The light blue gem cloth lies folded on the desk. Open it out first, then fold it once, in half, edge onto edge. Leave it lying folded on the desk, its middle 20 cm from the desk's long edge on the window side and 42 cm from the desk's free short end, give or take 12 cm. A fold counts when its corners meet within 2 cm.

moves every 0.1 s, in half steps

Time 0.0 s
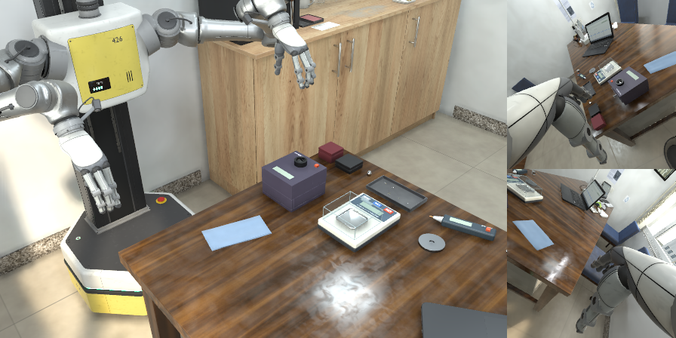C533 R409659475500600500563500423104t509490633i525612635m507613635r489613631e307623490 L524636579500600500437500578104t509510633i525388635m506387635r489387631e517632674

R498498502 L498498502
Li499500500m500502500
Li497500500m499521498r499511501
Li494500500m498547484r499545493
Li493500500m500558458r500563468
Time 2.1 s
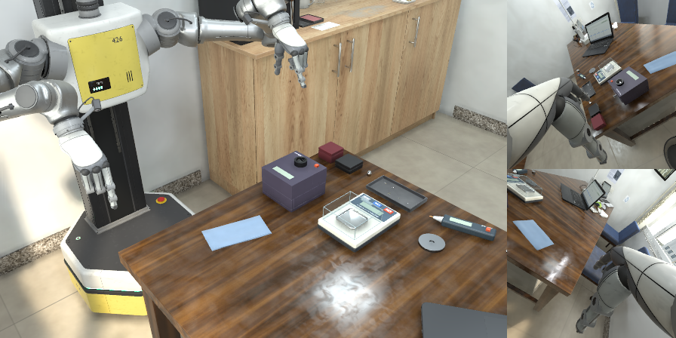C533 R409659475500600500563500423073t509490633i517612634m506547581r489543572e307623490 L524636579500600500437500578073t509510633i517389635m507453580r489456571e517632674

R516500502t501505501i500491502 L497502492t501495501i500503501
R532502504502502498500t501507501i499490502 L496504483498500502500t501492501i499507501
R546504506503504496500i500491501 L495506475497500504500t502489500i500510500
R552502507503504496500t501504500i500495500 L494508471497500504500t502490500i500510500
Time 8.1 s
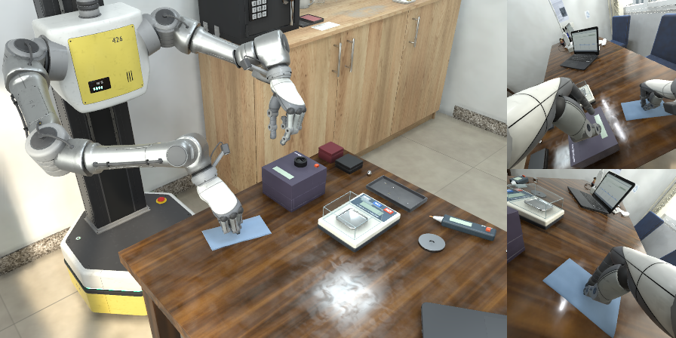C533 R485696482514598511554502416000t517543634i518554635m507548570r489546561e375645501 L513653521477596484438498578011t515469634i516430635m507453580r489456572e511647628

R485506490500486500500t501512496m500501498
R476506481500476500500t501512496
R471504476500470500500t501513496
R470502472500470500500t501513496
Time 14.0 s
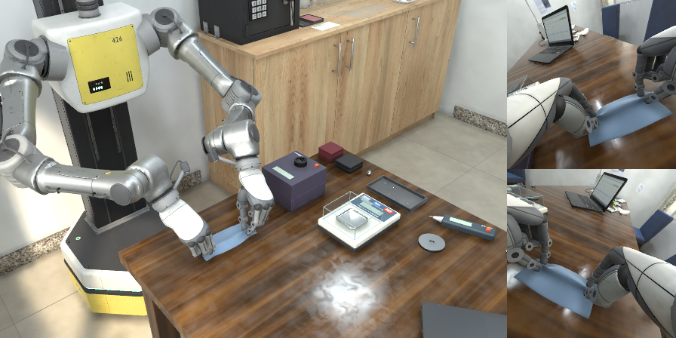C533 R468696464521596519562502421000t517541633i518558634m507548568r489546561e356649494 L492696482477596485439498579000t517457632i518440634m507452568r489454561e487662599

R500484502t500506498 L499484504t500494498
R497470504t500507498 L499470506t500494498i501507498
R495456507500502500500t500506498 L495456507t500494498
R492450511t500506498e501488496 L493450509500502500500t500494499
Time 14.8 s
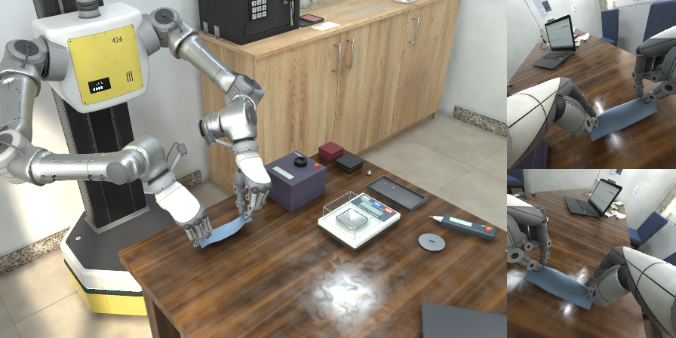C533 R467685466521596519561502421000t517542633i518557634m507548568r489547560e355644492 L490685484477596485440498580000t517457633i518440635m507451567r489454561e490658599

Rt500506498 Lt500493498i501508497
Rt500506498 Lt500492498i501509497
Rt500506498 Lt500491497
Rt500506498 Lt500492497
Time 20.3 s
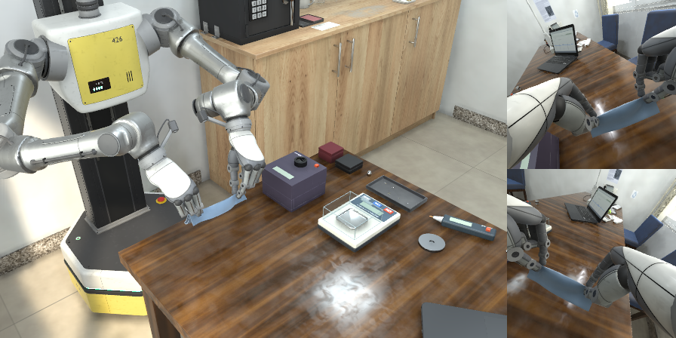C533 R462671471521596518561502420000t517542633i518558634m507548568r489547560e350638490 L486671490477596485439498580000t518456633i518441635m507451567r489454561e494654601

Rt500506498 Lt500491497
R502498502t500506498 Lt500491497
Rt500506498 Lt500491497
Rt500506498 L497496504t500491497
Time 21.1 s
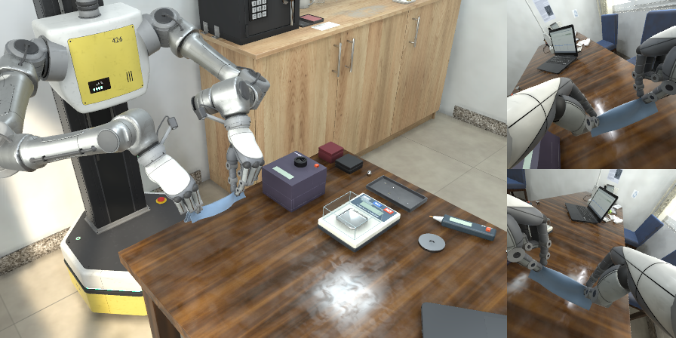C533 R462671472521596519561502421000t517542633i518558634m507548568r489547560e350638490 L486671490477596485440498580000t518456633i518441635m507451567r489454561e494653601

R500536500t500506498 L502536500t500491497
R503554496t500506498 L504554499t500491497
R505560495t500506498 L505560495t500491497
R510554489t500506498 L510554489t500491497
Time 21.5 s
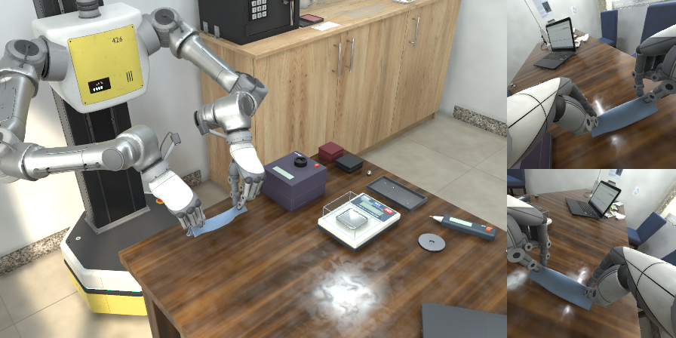C533 R463682471520596519561503421000t517542633i518558634m507548568r489547560e350642491 L487683489476596486440497580000t518456633i518441635m507451567r489454561e492658602

R517544480t500506498 L517540482t500491497
R519530478t500506498 L519532478t500491497
R515514482t500506498 L517530478t500491497
R512502489t500506498 L515530480t500491497
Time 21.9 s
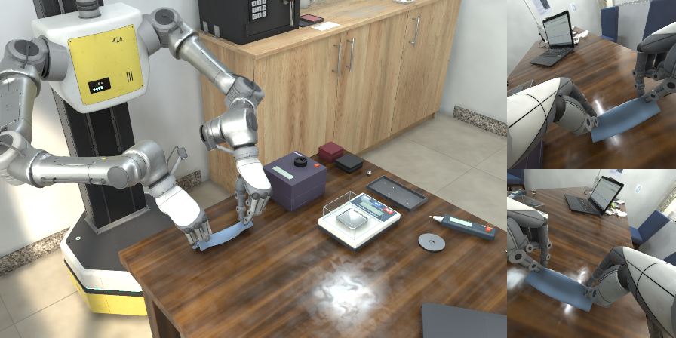C533 R467688466520596519561503421000t517542633i518558634m507548568r489547560e354645492 L491690484476596486440497580000t518456633i518441635m507451567r489454561e489659599

R509498493t500506498 L510530483t500491497
R505496495t500506498 L508528485t500491497
R505496495t500506498 L508524489t500491497
Rt500506498 L505514493t500493498i501508497m500500501r500500501
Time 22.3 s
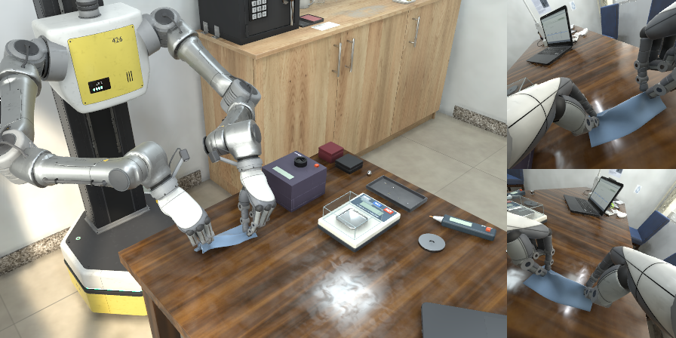C533 R468688464521596519561503421000t517542633i518558634m507548568r489547560e356644493 L493696480476596486440497580000t518456633i518440635m507451568r489454561e486660597

Rt500506498 Lt499499499i500502499m500500504r500502505
R500498502t500506498 L500504502t499506500i499497500m499502509r500502508
Rt500506498 Lt499507501i499495501m499501507r500500507
Rt500506498 Lt498508501r500501506
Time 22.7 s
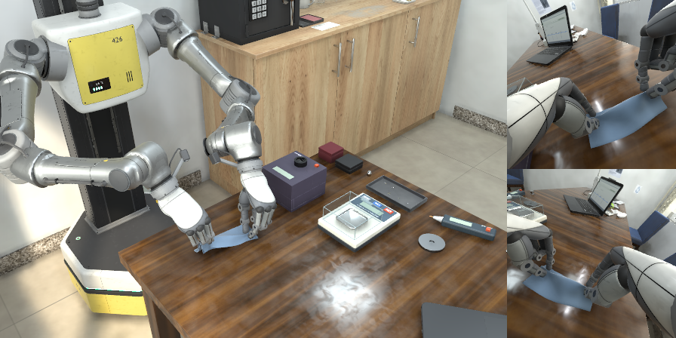C533 R468688464521596519561502421000t517542633i518558634m507548568r489547560e356644493 L493696480477596485440498580000t517458633i517437635m507453575r489455568e486660596

Rt500506498 Lt499507502i500498500m500500502
Rt500506498 Lt498511502i499496500m500500502
Rt500506498 Lt498510502m500500502
Rt500506498 Lt498510501m500500502
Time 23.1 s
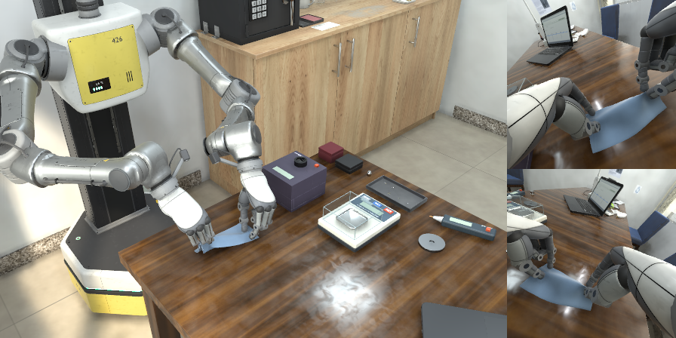C533 R468688464521596519561502421000t517542633i518558634m507548568r489547560e356644493 L493696480477596485440498580006t516465634i516433636m507453578r489457571e486660596

Rt500506498 Lt499507501i500501500m500500502
Rt500506498 Lt499509501i500498500
Rt500506498 Lt499509500i500497499m500500501
Rt500506498 Lt499509500i500496500
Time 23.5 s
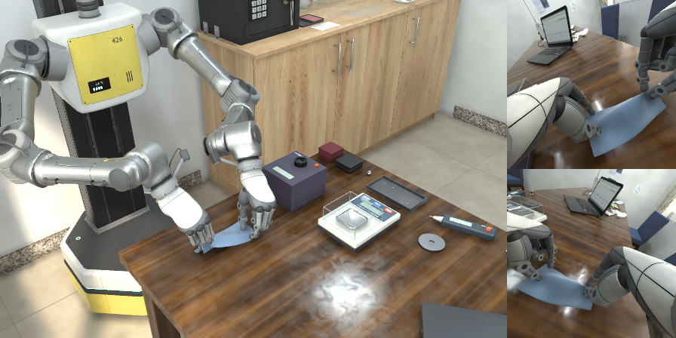C533 R468688464521596519561502421000t517542633i518558634m507548568r489547560e356644493 L493696480477596485440498580011t515470634i517432635m507452580r489457571e486660596

Rt500506498 Lt499506500i500498500
Rt500506498 Lt499507500i500496500
Rt500506498 Lt499507500
R499492504t500506498 L499498504i499497500
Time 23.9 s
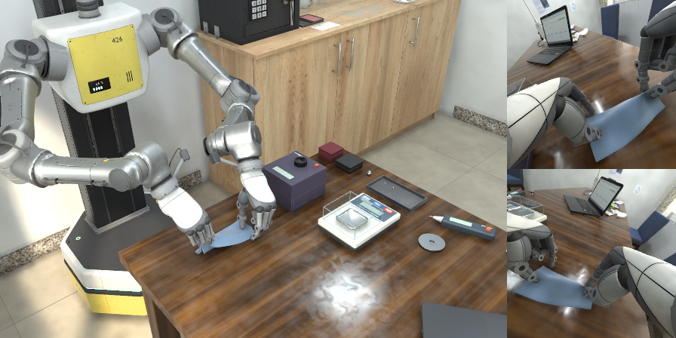C533 R468688464521596519561502421000t517542633i518558634m507548568r489547560e356644493 L493696480477596486440497580019t514475634i517428635m507453580r489457571e486660596

R497486504t500506498 L497490504t499504501
R495480505t500506498 L497476504t500502501
R495478505t500506498 L499460504t500498501e509478495
R497482506t500506498 L499462504t501494500
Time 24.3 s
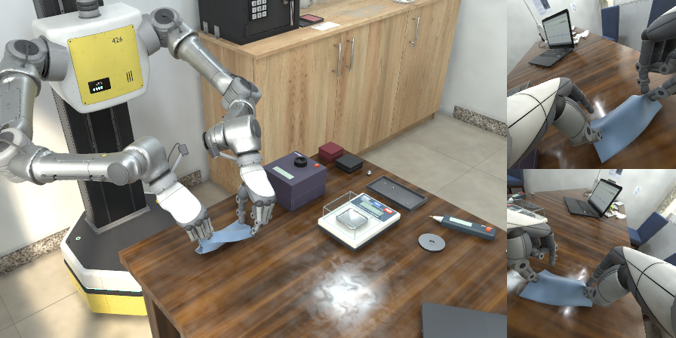C533 R468684465521596518561502421000t517542633i518558634m507548568r489547560e356643492 L493691480477596485440498580022t514478635i516427635m507453580r489457571e487658596

Rt500506498 Lt501494500
Rt500506498 L500494502
Rt500506498
Rt500506498
Rt500506498
Rt500506498
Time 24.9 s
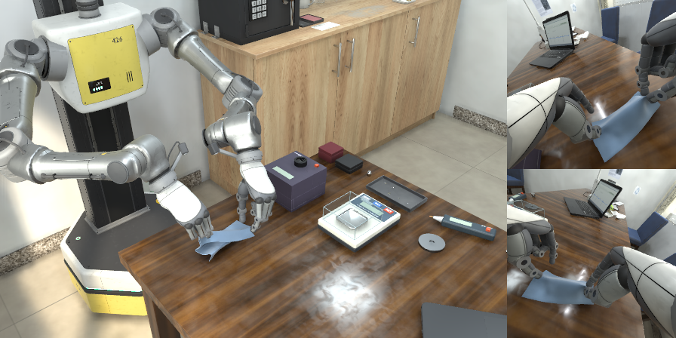C533 R468684465521596519561502421000t517543633i518558634m507548568r489547560e356642492 L493689480477596485440497580017t515473635i516427635m507453580r489457571e488657596

Rt500506498
Rt500506498
Rt500506498
Rt500506499
Rt500506499
Rt500506498i501493498
Rt500506498
Rt500506498
Rt500507498i501492497
Rt500507498
Rt500507498
Rt500507498
Rt500507497 L496498501t500499500
Rt500507497 L484500500i500501500
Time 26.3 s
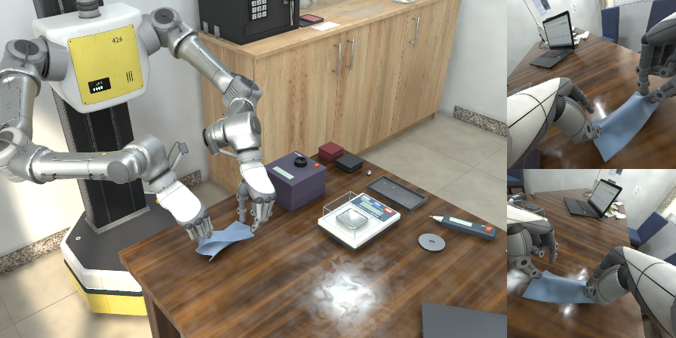C533 R468684465521596519561502421000t517543633i518558634m507548568r489547560e356643492 L493689480477596485440497580017t515473635i516427635m507453580r489457571e488657596

Rt500507498 L474504499
Rt500507498 L472508498
Rt500507498 L476512497
Rt500507498 L486518500
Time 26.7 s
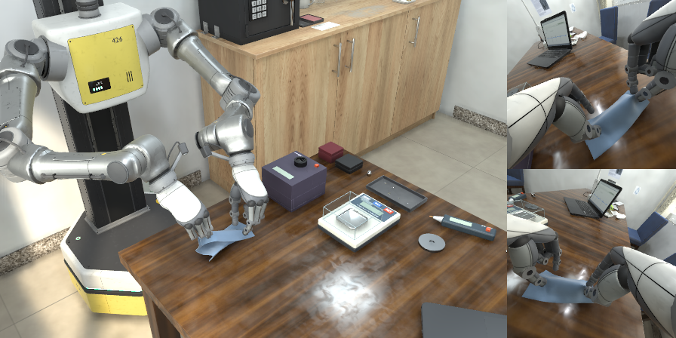C533 R468684465521596519561502421000t517543633i518558634m507548568r489547560e356643492 L487691479477596485440498580016t515472635i516428635m507453580r489457571e486659595

Rt500507498 L496520501
Rt500507497 L501514504
Rt500507497
Rt500507498
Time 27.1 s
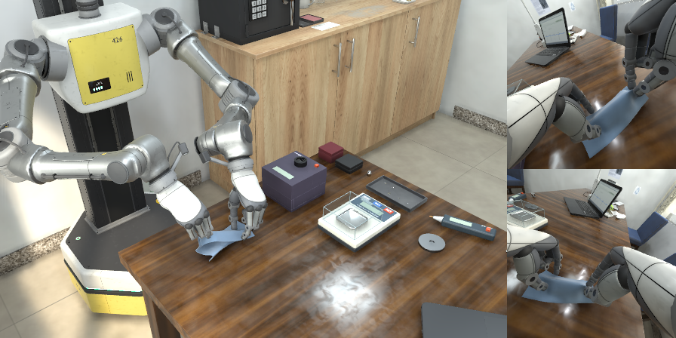C533 R468684465521596519561502421000t517542633i518558634m507548568r489547560e356643492 L487695479477596485440497580016t515472635i516428635m507453580r489457571e485660595

Rt500507498 Lt501497500i500502500
Rt500507498 Lt500497499i500501500
Rt500507498 Lt501493499i501506499m500500499r500500499
Rt500507498 Lt500498500i500502500m500500501r501500500
Rt500507498 Lt500499500m500500501
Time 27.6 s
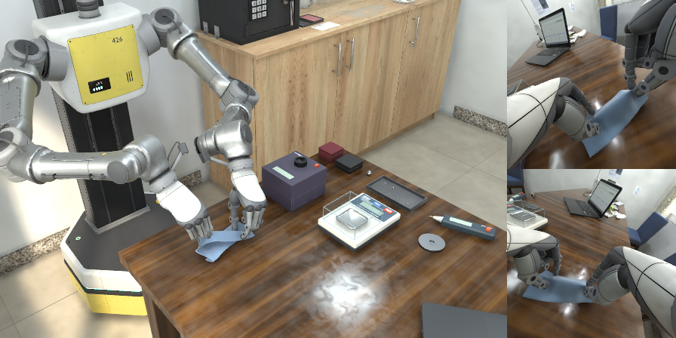C533 R468684465521596519561502421000t517543633i518558634m507548568r489547560e356643492 L487695479477596485440497580008t516467634i517432635m507453580r489457571e485660595

Rt500507497 Lt500502500i499498500m500500501r500500501
Rt500507497 Lt500498500i500502500
Rt500507498 Lt500496500i500504500
Rt500507498
Rt500507498 Lt500499500i500501500
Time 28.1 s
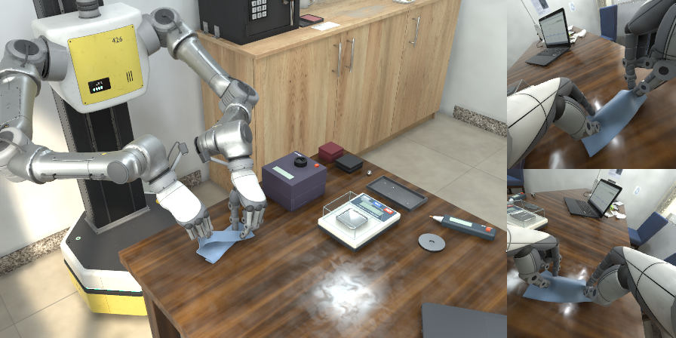C533 R468684465521596519561502421000t517543633i518558634m507548568r489547560e356643492 L487694479477596485440497580005t516464634i517434635m507453580r489457572e485660595

Rt500507498 Lt500495499i500505499m500500498r500500498
Rt500507498 Lt501491497i502509497m500500496r500500497
Rt500507497 Lt501490497i502510497r500500497
Rt500507497 Lt500493498i501507498m500500497r500500497
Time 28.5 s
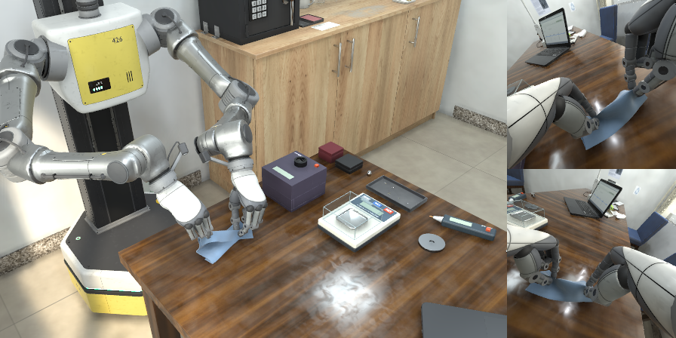C533 R468684465521596519561502421000t517543633i518558634m507548568r489547560e356643492 L487694479477596485440497580000t517458632i518441633m507453577r489457569e485660595

Rt500507498 Lt500495499m500500497r500500497
Rt500507498 Lt500495499m500500497r500500497
Rt500507498 Lt500494498i501505498m500500497r500500497
Rt500507498 Lt500494498m500500497r500499497
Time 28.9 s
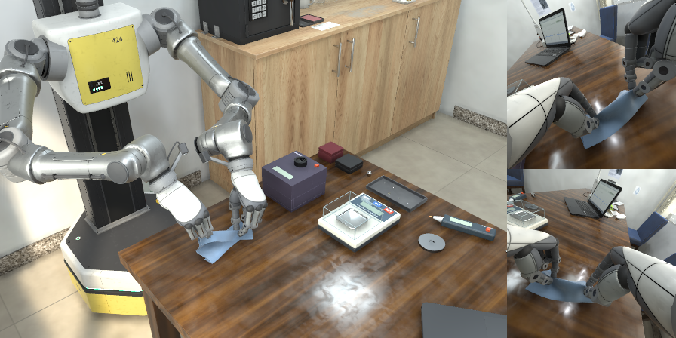C533 R468684465521596519561502421000t517543633i518558634m507548568r489547560e356643492 L487694479477596485440497580000t517457633i518441634m507452574r489456565e485660595

Rt500507498 Lt500494498m500500497r500499497
Rt500507498 Lt500494498m500500497r500499497
Rt500507497 Lt500494498m500500497
Rt500507497 Lt500494498m500499497r500499498
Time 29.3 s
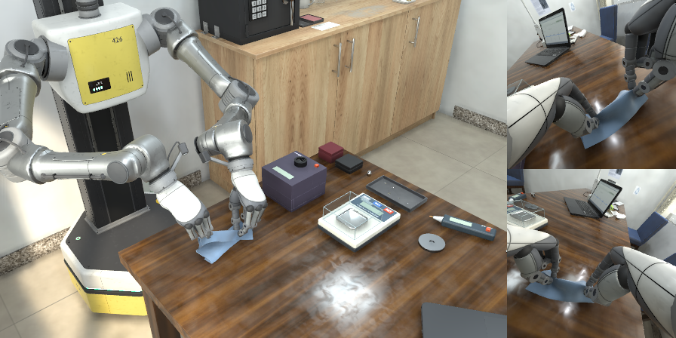C533 R468684465521596519561502421000t517543633i518558634m507548568r489547560e356643492 L487694479477596485440497580000t517457632i518441634m507452570r489455562e485660595

Rt500507498 Lt500494498
Rt500507498 L500496502t500494498r500498499
Rt500507498 L500490502t500494498
Rt500507498 L500482502t500494498
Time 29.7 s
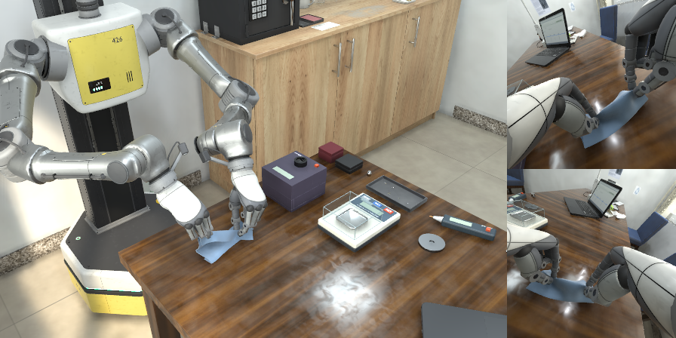C533 R468684465521596519561502421000t517543633i518558634m507548568r489547560e356643492 L487694479477596485440497580000t517457632i518441634m507451568r489453560e485660595

R498494502500502500500t500507498 L500470502t500494498
R498492502t500507497 L501458504500502500500t500494498
R496490501500504500500t500507497 L501450504500504500500t500494498
R496490501500504500500t500507498 L501450504500504500500t500494498
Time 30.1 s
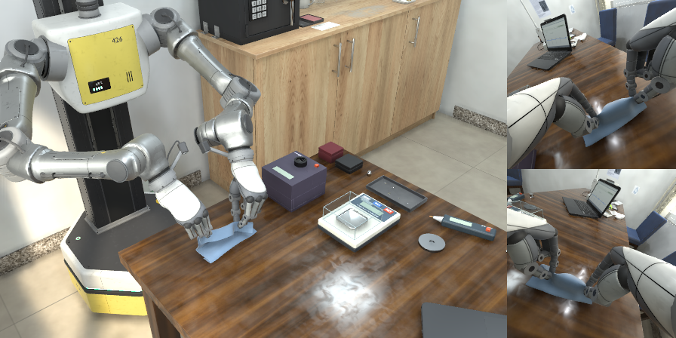C533 R467683465521596518559502420000t517542633i518558634m507548568r489547560e355642492 L487686479477596486441498581000t517457632i518441633m507451568r489453560e486657595

Rt500507498 L501466504t500494498
R500496502500502500500t500507498 L499488504500502500500t500494498
Rt500507498 L500498502t500494498
Rt500507498 Lt500494498
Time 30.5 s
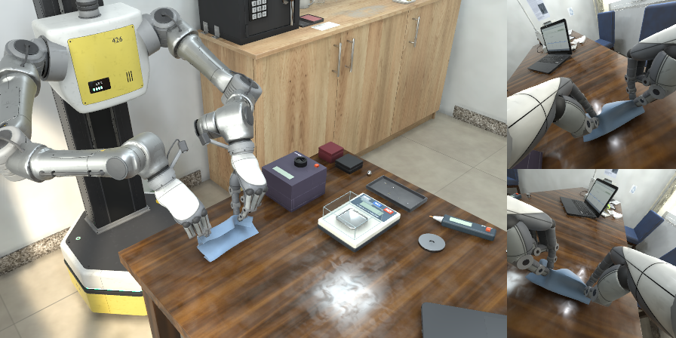C533 R467682465521596518558502419000t517543633i518558634m507548568r489547560e355642492 L487683479476596486442498581000t517457632i518441634m507451568r489453560e487655595

Rt500507498 Lt500494498
Rt500507498 Lt500494498
Rt500507498 Lt500494498
Rt500507497 Lt500494498
Rt500507497 Lt500494498
Rt500507498 Lt500494498
Rt500507498 Lt500494498
Rt500507498 Lt500494498
Rt500507498 Lt500494498
Rt500507498 Lt500494498
Rt500507497 Lt500495498
Rt500507497 Lt500495498
R495490505t500507498 L497490506t500495498
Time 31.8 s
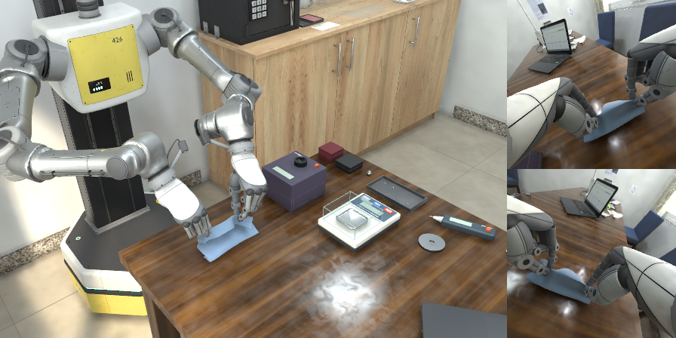C533 R467682465521596518558503419000t517543633i518558634m507548568r489547560e355641492 L487683479476596486442498581000t518457632i518441633m507451568r489453560e487655594

R488470517t500507498e494496497 L490470517t500494498
R482450528t500507498e489488494 L482450528t500494498e519484511
R480442532t500507498e489480492 L479440534t500494498
R482448528t500507498e489482494 L482446530t500494498
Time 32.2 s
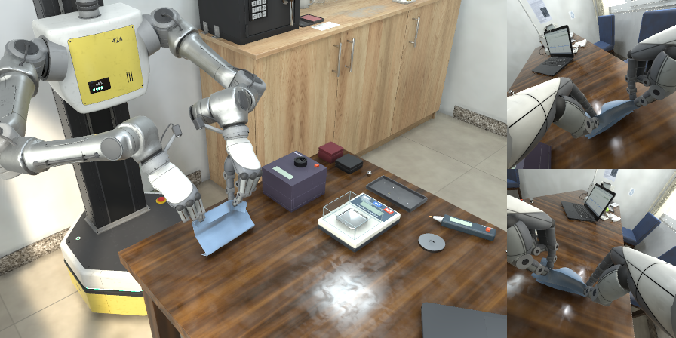C533 R463673470522596518558502418000t517543633i518558634m507548568r489547560e352639490 L484673484477596485442498581000t518457632i518441633m507451568r489453560e491653597

R490468517t500507497 L490470517t500494498
Rt500507497 Lt500494498
Rt500507498 Lt500494498
Rt500507498 L500498502t500494498
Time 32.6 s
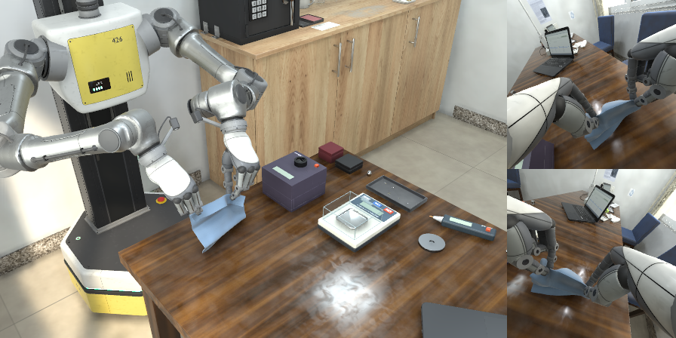C533 R463671471521596518558502419000t517543633i518558634m507548568r489547560e351637490 L483671485477596486442498581000t518457632i518441633m507451568r489453560e492652597

Rt500507498 Lt500494498
Rt500507497 Lt500494498
Rt500507498 Lt500494498
Rt500507498 Lt500494498
Rt500507498 Lt500494498
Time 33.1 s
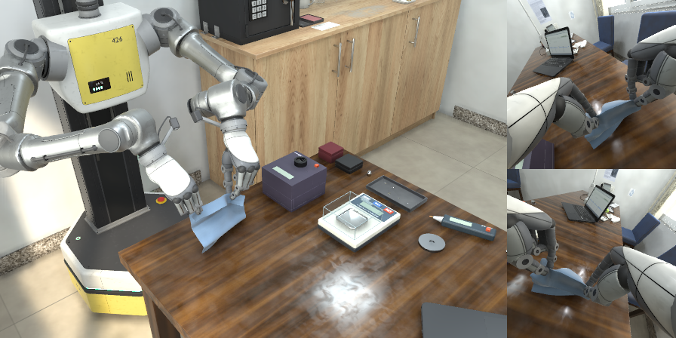C533 R463671471521596518558502419000t517543633i518558634m507548568r489547560e351637490 L483671485476596486442498581000t518457632i518441633m507451568r489453560e492651597

R488490513500498500500t500507497 L486490512500498500500t500494498
R470478526t500507497 L468478528500496500500t500494498
R453466538500496500500t500507498 L450468542500494500500t500494498
R442460545500494500500t500507498 L439460550500494500500t500494498
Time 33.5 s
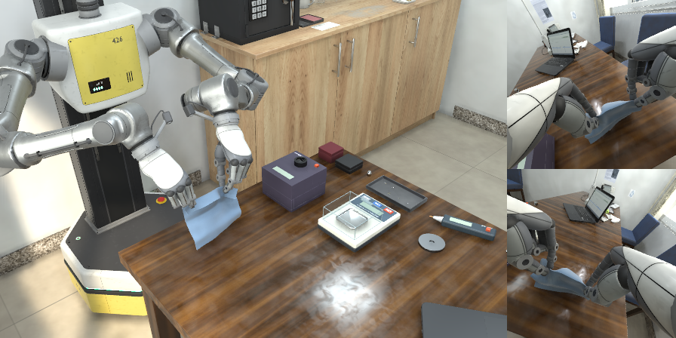C533 R457667475521596518559502419000t517543633i518558634m507548568r489547560e345636489 L477667490477596485440498580000t518457632i518441633m507451568r489453560e492653599

R444462545500492502500t500507498 L441462549500494500500t500494498
R452468540500492502500t500507498 L450468544t500494498
R471482522t500507498 L470484524502498500500t500494498
R494500501500496500500t500507498 L494500503500498500500t500494498
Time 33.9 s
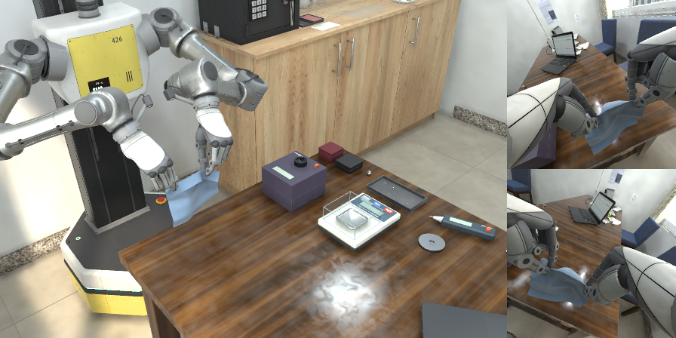C533 R447661482520596518563502422000t517543633i518558634m507548568r489547560e336633487 L467661498478596484437499578000t518457632i518441633m507451568r489453560e492654600

R517522478498498498500t500507497 L517522480498500498500t500494498
R534540460495500495500t500507497 L533540462497500496500t500494498
R541546453493500495500t500507498 L541548453495500495500t500494498
R540548455495500495500t500507498e531538510 L538548455492500497500t500494498
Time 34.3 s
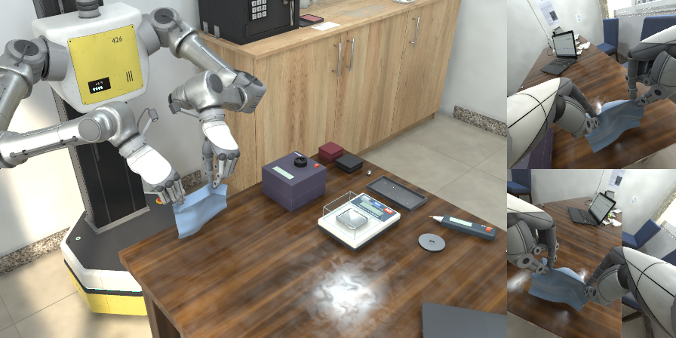C533 R453668475522596516563498423000t517543633i518558634m507548568r489547560e340637488 L473668491480596482437501578000t518457632i518441633m507451568r489453560e491656599

R536548456495500495500t500507498 L536548458492500497500t500494498
R536550458495500495500t500507498 L536548458495500495500t500494498
R536546458495502495500t500507498 L536548458495500495500t500494498
R534544460t500507498 L534544460t500494498e484502484
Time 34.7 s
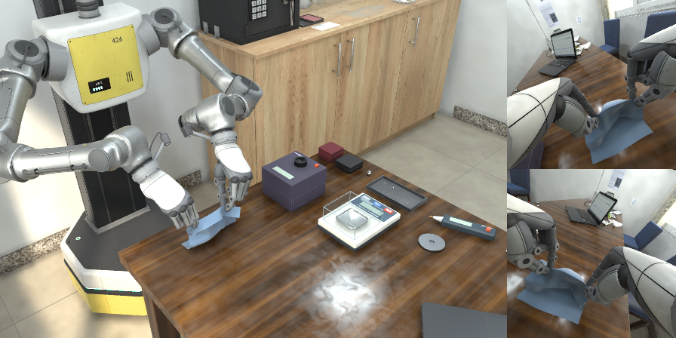C533 R461679465524596514563495423000t517543633i518558634m507548568r489547560e346643490 L481679481482596479437505578000t518457632i518441633m507451568r489453560e487658596

R531540462494500497500t500507497 L533540464494498497500t500494498e484500484
R531534466494500497500t500507497i501491497 L531532466t500494498
R524530473t500507498 L524530471496500497500t500494498
R517528482t500507498 L517530482t500494498
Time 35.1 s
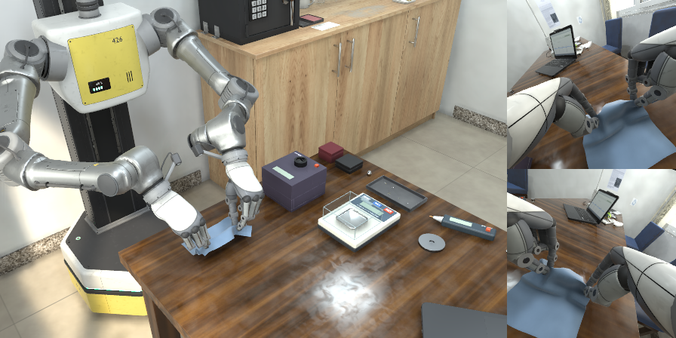C533 R467687458525596512563493423000t517542633i518557634m507548568r489547560e353646493 L487687474483596478437507577000t518457632i518441633m507451568r489453560e484657593

R507530495500500500500t500508498 L505530495500500500500t500494498
R497530504505500505500t500508497 L497532506505500505500t500494498
R492530511509502507500t500508497 L492532511509500509500t500494498
R492526513511502508500t500508497 L492528511511500510500t500494498
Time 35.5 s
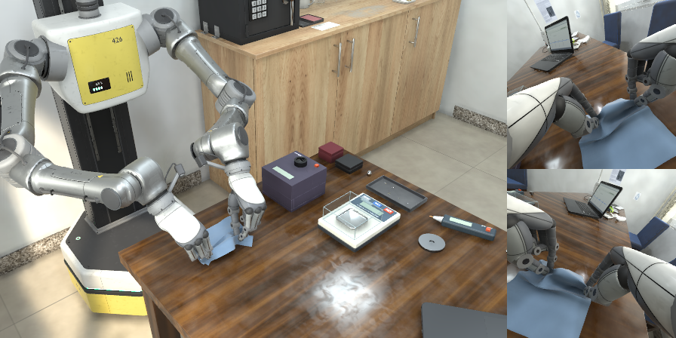C533 R467694457523596516563498423000t517543633i518557635m507548568r489547560e356648494 L487694473480596481437502578000t518457632i518441633m507451568r489453560e482659592

R495518509507500505500t500507498i501493498m500500501r500500501 L495518509507498507500t500496499i501504499m500500501r500501501
R497508504t500503499i500498499m500498504r500498505 Lt499501500i499500500m500502504r500502505
R502502498500500502500t499495501i499506501m500497508r500499507 L502500500t499506502i499495502m500502510r500502507
R504502497t499496501m500499511r500498509 L505500495t499507502i499494502m500501506r500503508
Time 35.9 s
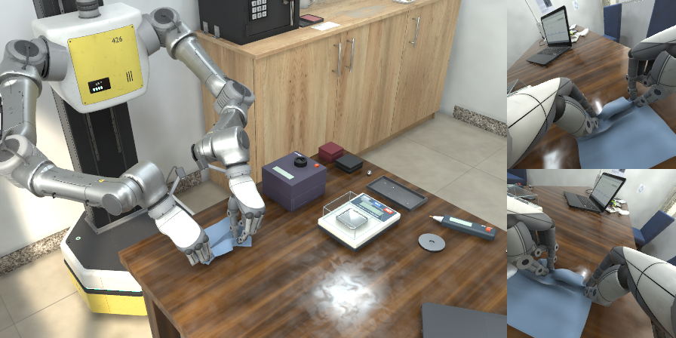C533 R467696458521596519563502423000t517542633i518558635m507547570r489545564e357648494 L486696474477596484437498577000t517457633i518441634m507453571r489455563e481659591

R507502493t499494501i499508501 L507500491t499509501i499492501m500500504r500501507
R510502489i498510501 L509500491t499505501i499494501m500500502
R512502489t499497500i498511501r500499501 L512502489t499505501i499493501r500500502
R510502489t500498500i499511502 L512502489t499504501i498493501m499500502
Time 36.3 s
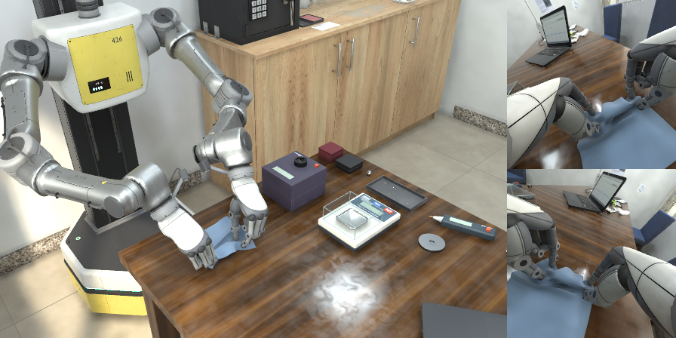C533 R469696456520596519563502423003t516536634i517564634m507547580r489544571e360648495 L488696472477596484437498577007t516467635i517434635m507453578r489456571e480657589

R510502489t499496500i498511502 L512502489t499505499i498492500m499500502
R510502487t499492500i499514501 L512502489t499507499i499489500m500500502
R510502489t499492500i499516501 L509502491t499506499i499490500
R507502493t499495500 L507500493i499490501
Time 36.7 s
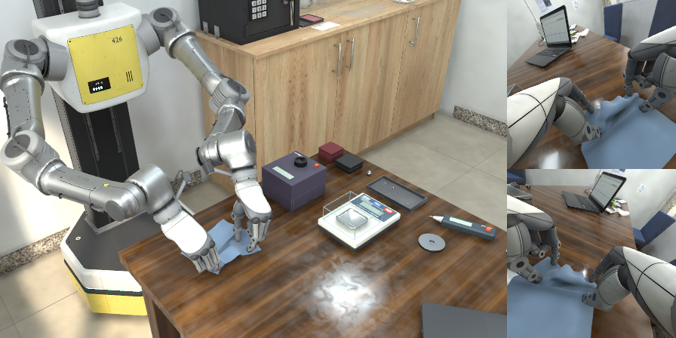C533 R471696454520596519563502423013t515530634i517572635m507547580r489543571e363647496 L490696469477596484437497577016t515473634i516428635m507453580r489457572e478655586

R504496497i499510501 L504494499t500499500
R500486500 L504486501t500494500i500502500r500500499
R497474506i499502500 L499472506t501490499i502510499m500500497r500500497
R492460513i499496500 L492458513t501489498i502513498m500500496r500500497
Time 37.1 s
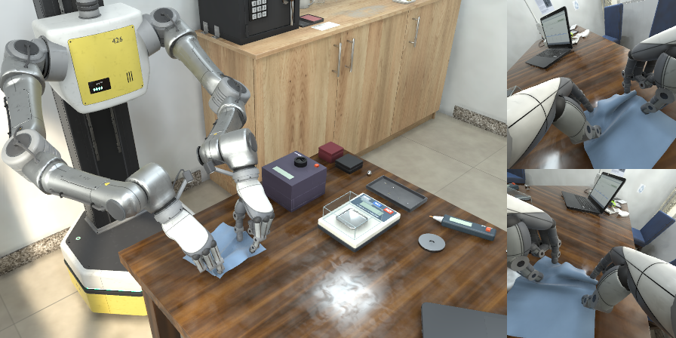C533 R471694453520596519563502422022t515527634i516583636m507547580r489543571e364645495 L491694469477596484437498577015t515470634i516425635m507453579r489457570e479653586

R490462515500500500500t500501500i500492500 L490464515t500490498i501511498r500500497
Ri501492500 L495482509t499506501i499496501m500500502r500500502
Lr500500503
hold
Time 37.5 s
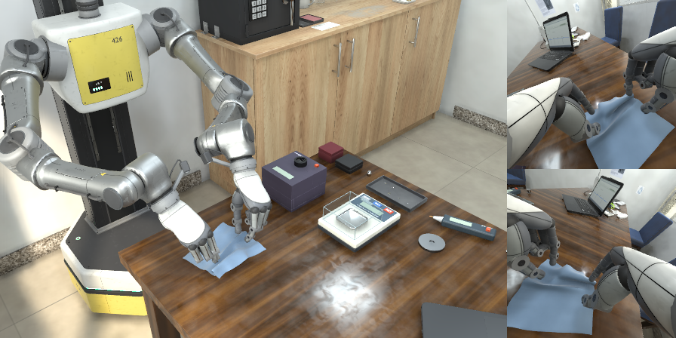C533 R470689454520596519563502422017t515528634i516575636m507547580r489543571e362644494 L490689470477596484436498577012t515469634i517428635m507453579r489457570e480653587

Lt500502500i500499500m499499502
R504496501498494498500t500496500i500503500 L499496508500498500500t500503500i500497500
R511496495495484495500t499494500i500505500 L500498512500492500500t499506500i500494500e504500503
R513500494495482495500 L502502512500488500500t498510500i499491500
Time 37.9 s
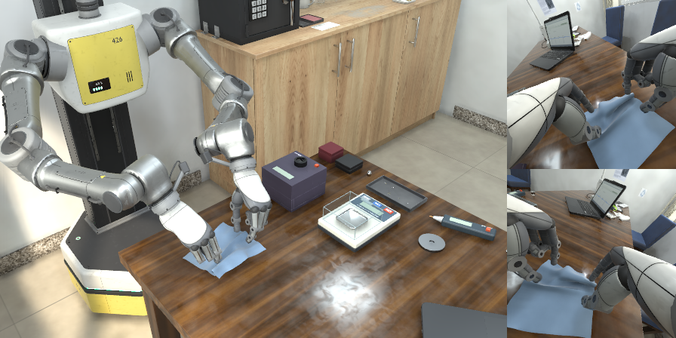C533 R471689453520596519567500426021t514525634i516577636m507547580r489543571e363644495 L490689471478596484435498576020t515474634i517424636m506453580r489457571e481653588

R511502495495484495500 L505506511500490500500t498511500i499490500
R506506497496490497500 L501510508i500493500
R502512500 L499512506500498500500i500496500
R499516504 L499516504t500501500
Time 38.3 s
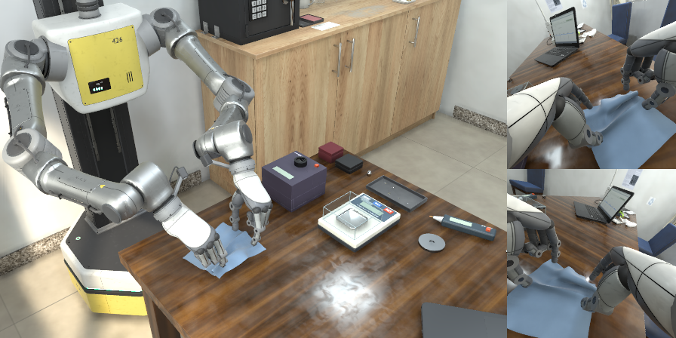C533 R473691452520596518573498431025t514522634i516579636m507547580r489543571e365646496 L490692472478596482431498572035t513485634i516414636m506452580r489457571e481655589

R499520504 L499520504
R500520502 L500520502
R499518504t500502500i500498500 L500518502
R500512502500502500500t500498500i500502500 L499512504t500501500i500498500
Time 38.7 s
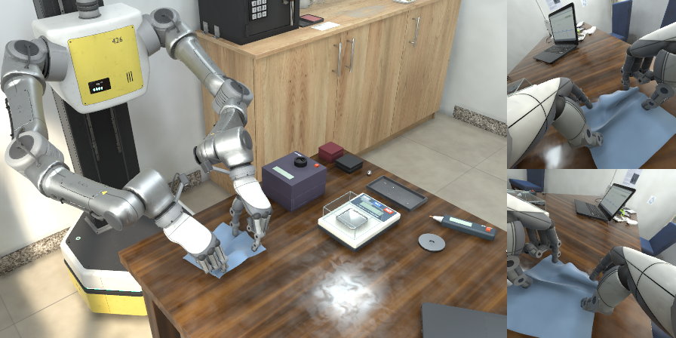C533 R473696452521596518573498431024t514522634i516579636m507547580r489543571e365648497 L490696472478596482431498572035t513485634i516414635m506452580r489457571e480657589

R500504500502504500500t500501500i500500499 L499506504500498500500i500499500
R503504496502506502500t500498500i500502500 Lt500503500i500497500
R503504494502506502500t500499500i500501500 L502504502502498500500t500501500i500498500
R503504496502506502500t500496500i500503500 L501504504502498500500t499503500i499495500
